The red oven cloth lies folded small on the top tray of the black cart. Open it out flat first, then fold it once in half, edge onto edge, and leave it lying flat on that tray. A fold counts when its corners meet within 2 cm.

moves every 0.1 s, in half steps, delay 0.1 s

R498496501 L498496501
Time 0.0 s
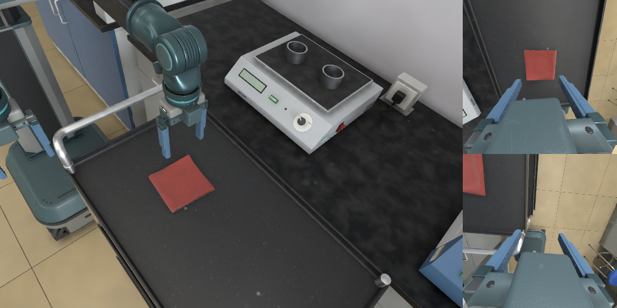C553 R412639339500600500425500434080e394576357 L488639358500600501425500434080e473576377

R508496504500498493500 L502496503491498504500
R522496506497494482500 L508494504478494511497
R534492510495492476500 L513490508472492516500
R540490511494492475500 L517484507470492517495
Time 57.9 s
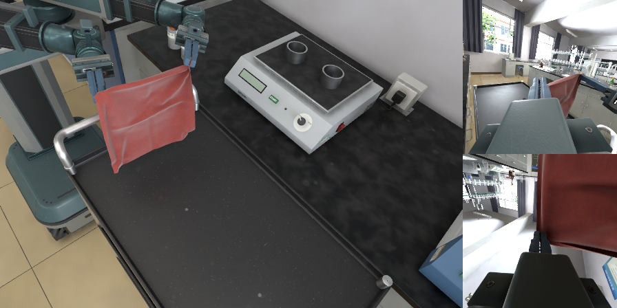C553 R447614363537486408593501537002e400622426 L489614399503486401403475501002e463622469

hold
R503524493513500501500 L504524495513502508500
R509550486526500501500 L511550487525502517500
R518556474530500501500 L522556476525500521500
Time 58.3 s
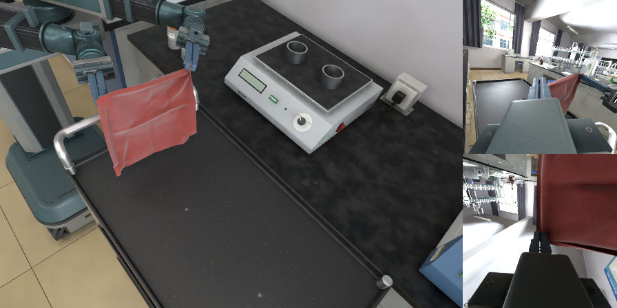C553 R449619362537494407593498537002e401622425 L490619398502495400405469499002e465622468

R527554466529500499500 L530552466525498524500
R536552454528500497500 L540550453523496525500
R542550450528498497500 L546548447522494526500
R541550451528498497500 L545550450523492525500
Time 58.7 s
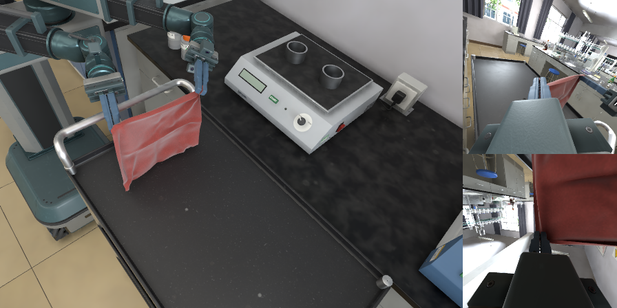C553 R455629354537511408593490537002e407622419 L497629390504511401411455492002e470622462

R536550457529498496500 L540552456523492525500
R531552461529498496500 L535552463525490524500
R529552464530498498500 L531552465525488521500
R527552466530498498500 L530552466525486521500
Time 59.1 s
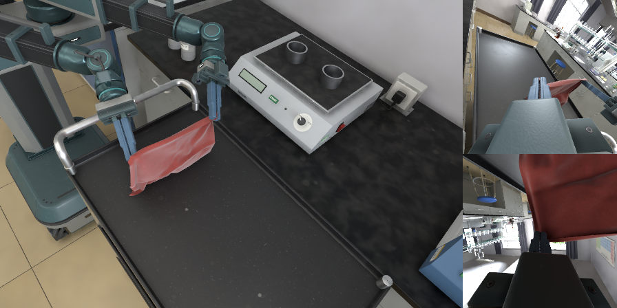C553 R464641344540529413592480535002e415622408 L506641380507529405422441477002e479622451

R525552467530498498500 L530550466525486521500
R524552468532498499500 L528548467524486520500
R524550468533498498500 L527548468525484517500
R523548471533500498500 L528548470525482517500
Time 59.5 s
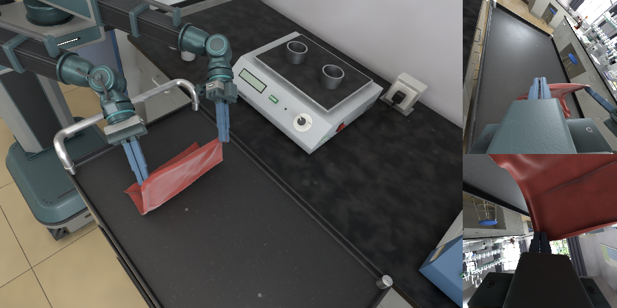C553 R471654336542550424590469530002e422622394 L514654371511550414437437455002e485622437

R522546472532500499500 L526546471525482517500
R522544472532500499500 L526544471525482517500
R522542469533500501500 L527542468525480514500
R524542468532502504500 L527540468525480514500
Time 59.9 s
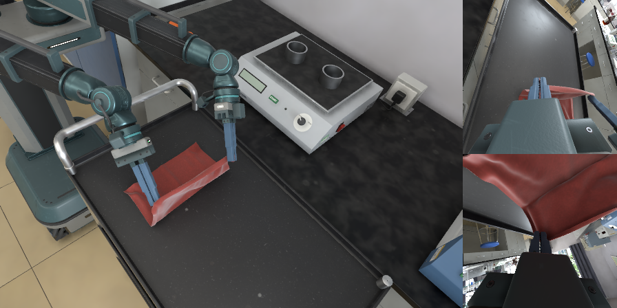C553 R477664330542566438590463522002e428622380 L520665364515567427453440436002e490622423

R525540470532504504500 L528538467525480514500
R525538470532506507500 L528536467527480513500
R525534470532506507500 L529534469527480513500
R525530470530504508500 L528532467525480511500
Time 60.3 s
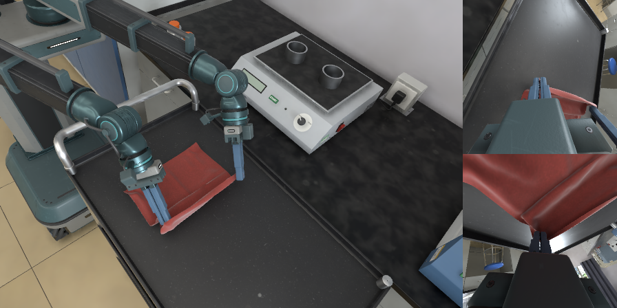C553 R483673323538581455592462509002e438622364 L527674356517581444470450419002e496622406

R523528471526504508500 L527528468523480511500
R522524469524506510500 L525522470523482511500
R521518475524504510500 L523518474520484510500
R511508485514502505500 L514508485512490506500
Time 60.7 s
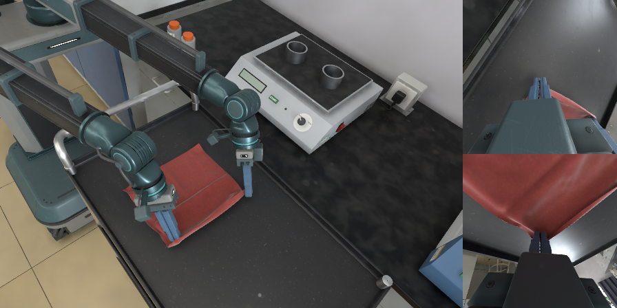C553 R488679317531590469594467500002e446623353 L532679350517590459484462409002e502623394

L503500498504496502500
hold
L498494501
R499496498
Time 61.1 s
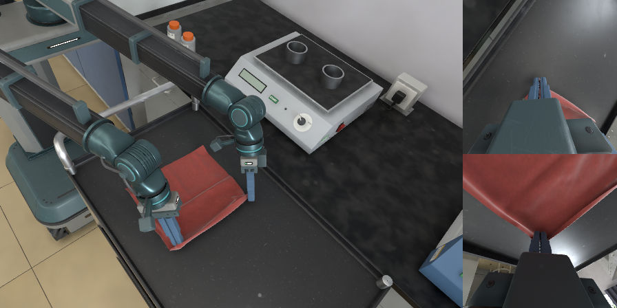C553 R489680316530591472595468499002e450622348 L534680349516592463488465407002e504622388

R499496498500500500527 L498496501502500499526
hold
hold
hold
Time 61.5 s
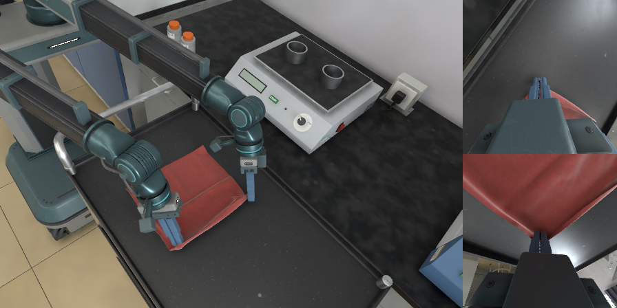C553 R489680316530591473595469499011e450622348 L534680349517592464487466407002e504622388

hold
hold
hold
hold
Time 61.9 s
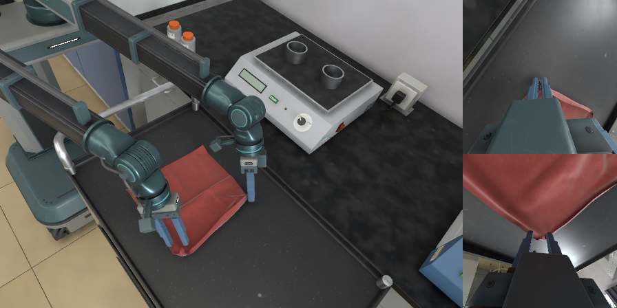C553 R489680316530591472595469499029e450622348 L534680349517592464487466407020e504622388

hold
hold
R498494504499500498503 L496492501496498498503
R498486514493500493500 L484482502489496491500
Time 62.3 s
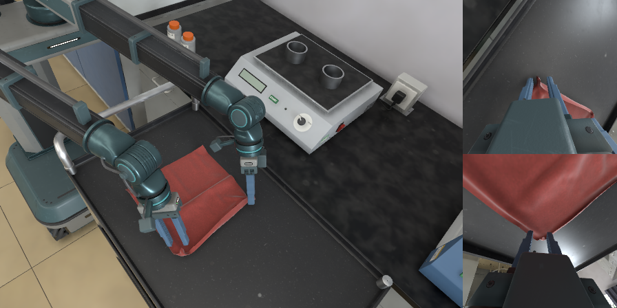C553 R489680316530591472595468499029e450622348 L534680349517592464487465407031e504622388

R498478524488500487500 L470474507483494487500
R496480528492500489500 L463478510487494489500
R496490525496500495480 L463488510496496495481
R498500524502500503500 L463500510504500499500
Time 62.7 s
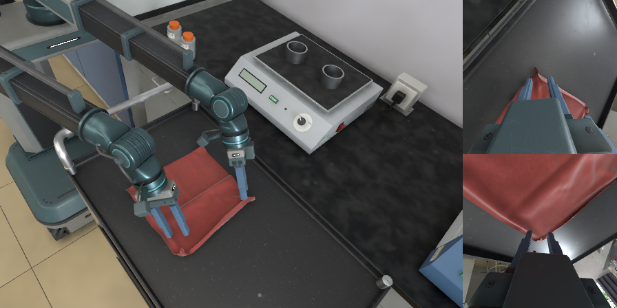C553 R489677321536587467593462501032e445622355 L527677350525587456489458410031e494622394

R498506524506500508475 L464506509509500506476
R498508514509500509500 L477510506513500508500
R498510501510500510468 L492512503516500508479
R499512491512500513500 L503512500519500509500
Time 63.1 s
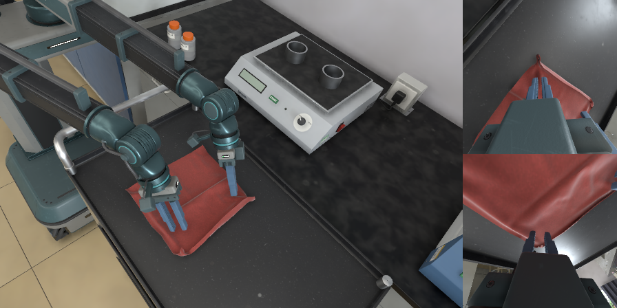C553 R489680324530591472595468499004e449622356 L522680352521591465490466406000e490622391

R499510486512500513500 L510510497517500507500
R499504478 L516504495510500503500
R500498473502500503500 L521498495504498499500
R501496467 L530496493
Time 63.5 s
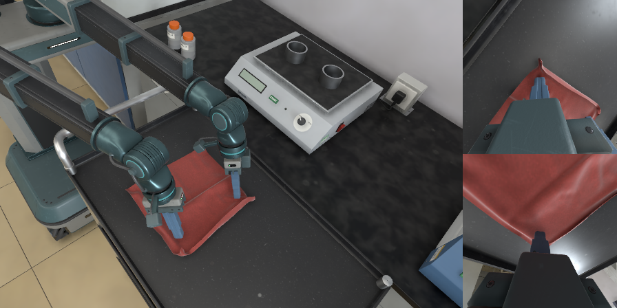C553 R489682320524594478597475497000e453622348 L526682351518594473492474404000e496622385

R502496459 L536496489502500499500
R503496456 L539496489
R503494456 L540494491
R503494456 L540494491
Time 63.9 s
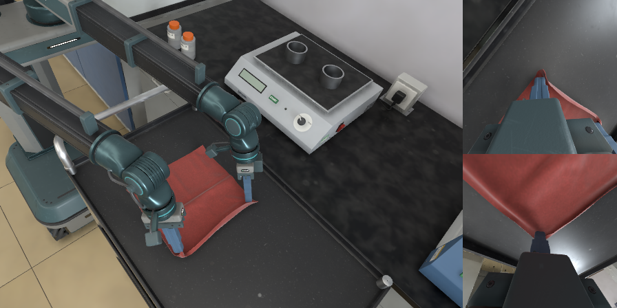C553 R490682311524595478597475497000e454622342 L533682349519595474492475404000e502622383

R502492462498500497510 L536492491499500498510
R501488477496500491506 L521488495492500496506
R497480492493500483509 L506480501481500494509
R494472502491498474500 L496470505473502493500
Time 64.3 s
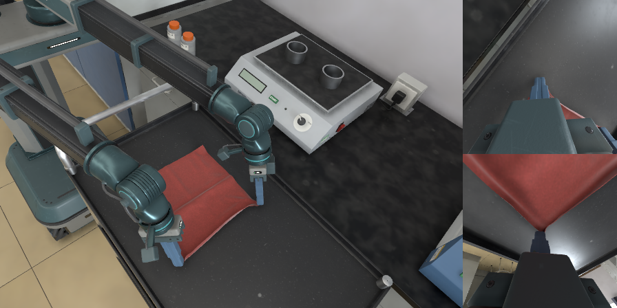C553 R490681304528593476596471498000e454622335 L540681347520593470491471405000e508622382

R493466507494496467511 L491466509468504496509
R486470515506496471500 L485470516473506507500
R478478528517494475505 L474478526478506518500
R468482545524492478500 L460482541480508527500
